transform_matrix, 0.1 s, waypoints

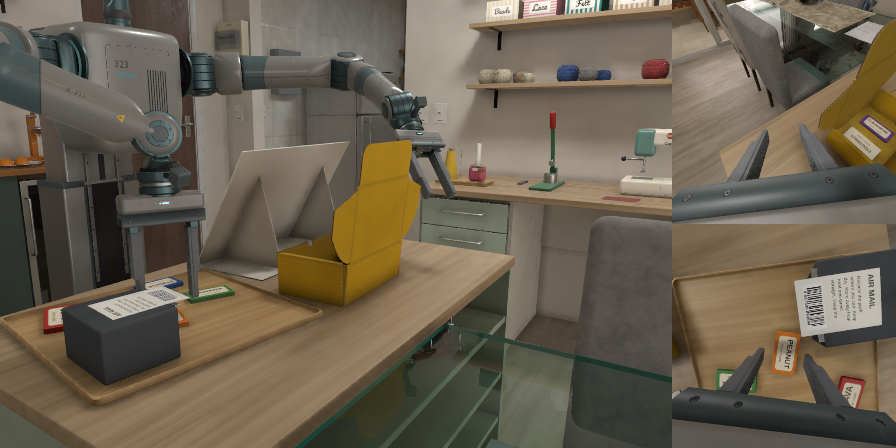R 564 -323 51, 5 -3 -100, -46 -89 1, 72. L 810 239 167, 58 -39 -71, -51 -86 5, 56. Base. Camera 1233 -872 345, -52 83 -21, 85 53 0
right matrix: 0.888 -0.456 0.055 0.564 -0.455 -0.890 -0.034 -0.323 0.064 0.006 -0.998 0.051; gripper: 0.072
left matrix: 0.635 -0.507 0.583 0.810 -0.332 -0.860 -0.387 0.239 0.697 0.052 -0.715 0.167; gripper: 0.056
base: 0.000 0.000 0.000

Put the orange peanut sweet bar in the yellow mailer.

right matrix: 0.890 -0.452 0.060 0.561 -0.451 -0.892 -0.036 -0.325 0.069 0.005 -0.998 0.030
left matrix: 0.642 -0.501 0.581 0.811 -0.326 -0.864 -0.385 0.239 0.694 0.057 -0.717 0.167
